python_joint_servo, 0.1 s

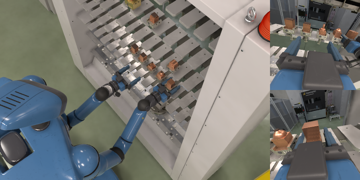R joints -18 23 99 -31 -36 26, 743 -74 1122, 100 0 1, 0 -100 0, 59. L joints -17 3 130 -24 -46 17, 600 127 1129, 100 0 0, 0 -100 0, 94. Torso joints 638. Base. Camera 55 -631 2596, 29 39 -87, 78 -62 -2
right.servo_j([-0.311, 0.397, 1.737, -0.539, -0.628, 0.453])
right.gripper.move(0.059)
left.servo_j([-0.291, 0.044, 2.275, -0.419, -0.798, 0.303])
left.gripper.move(0.094)
torso.move(0.638)
base.move(0.000, 0.000, 0.000)

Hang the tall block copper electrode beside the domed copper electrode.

right.servo_j([-0.311, 0.400, 1.732, -0.537, -0.631, 0.450])
right.gripper.move(0.074)
